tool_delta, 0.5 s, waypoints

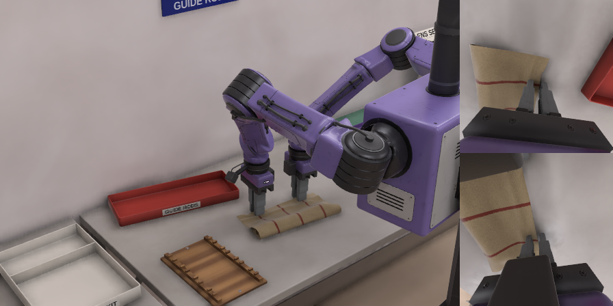R 176 998 1653, -1 100 0, -48 -1 88, 14. L 55 998 1581, 0 100 0, -48 0 88, 14. Base. Camera 1815, -1 46 89, 100 2 0

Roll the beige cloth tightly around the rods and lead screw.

R499507495500500500503 L501506495500500500504 B500500500
